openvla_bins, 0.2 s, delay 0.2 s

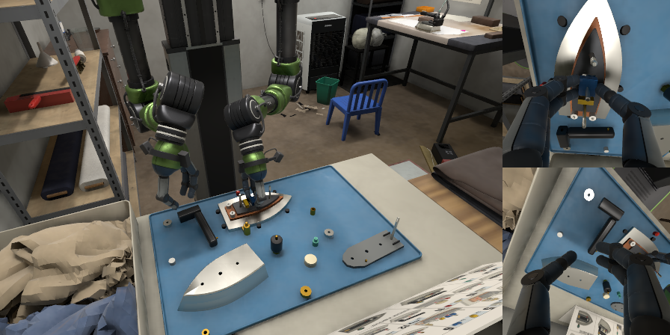R -163 68 703, 5 80 59, 45 -55 71, 28, tips 0 -23 146, 12 22 147, -12 22 147. L 9 84 848, 2 81 59, 37 54 -75, 21, tips 0 21 145, 12 -17 146, -12 -17 145. Base. Camera 1419, -4 -81 -59

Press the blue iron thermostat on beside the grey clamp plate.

128 128 128 128 128 128 54 128 128 128 128 128 128 128 128 128 128 128 128 128 128 128 12 128 128 128 128 128 128 128 128 128 128 128 128
